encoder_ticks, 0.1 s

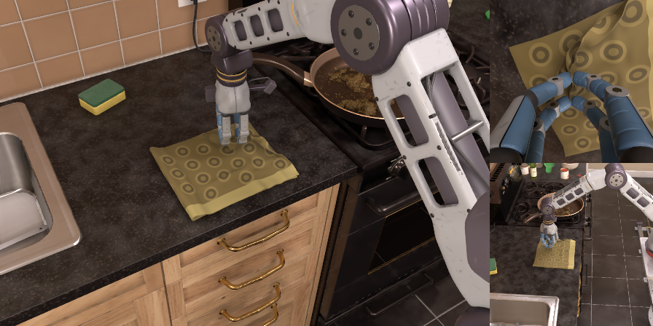R joints -6 42 81 0 56 -156, 931 63 45, 0 0 -100, -95 31 0, 0, tips 18 -6 148, 18 9 148, -18 7 148, -18 -7 147. Torso joints 403. Base. Camera 196 469 772, 62 -37 -69, -50 -87 2
1984,2525,2975,2045,2691,272,0,18,-6,148,18,9,148,-18,7,148,-18,-7,147,403,0,0,2048

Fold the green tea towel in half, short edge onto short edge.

1990,2531,2961,2044,2699,356,0,18,29,123,18,-39,110,-18,-39,110,-18,38,111,403,0,0,2048
